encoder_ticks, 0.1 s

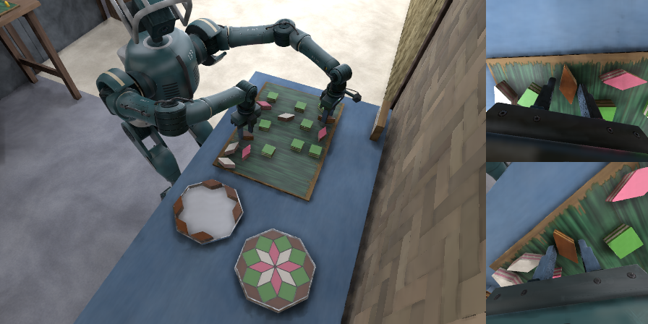R joints 108 4 -105 96 -73 75 -83, 382 59 38, 0 0 -100, 18 98 0, 41. L joints 101 40 -108 58 -77 85 15, 590 343 37, 0 0 -100, -3 -100 0, 41. Torso joints 254. Base. Camera 869 -564 902, -38 47 -80, 78 63 0
3274,2092,848,3135,1216,2900,1108,41,3192,2497,816,2713,1170,3012,2224,41,254,0,0,2048

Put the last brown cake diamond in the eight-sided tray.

3274,2092,848,3135,1216,2900,1108,24,3193,2498,816,2713,1171,3012,2224,24,254,0,0,2048
